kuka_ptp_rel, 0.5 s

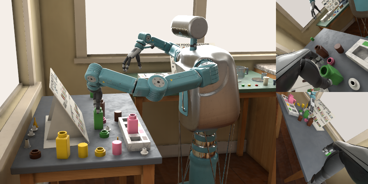R joints 105 94 -69 130 -79 73 -171, 399 -336 182, 0 0 -100, 87 50 0, 96, tips 15 -12 123, 21 106 124, 4 106 125. L joints 89 27 -47 46 91 -97 -70, 626 231 102, 0 0 -100, -4 100 0, 57, tips 15 -11 125, 21 -83 126, 4 -83 126. Torso joints 230. Base. Camera 605 1711 588, -11 -96 -26, -99 11 1

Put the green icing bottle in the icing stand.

L: PTP_REL {A1 -2.39, A2 0.43, A3 0.31, A4 1.08, A5 -0.35, A6 1.84, A7 -0.55}
L: GRIP(57.5)
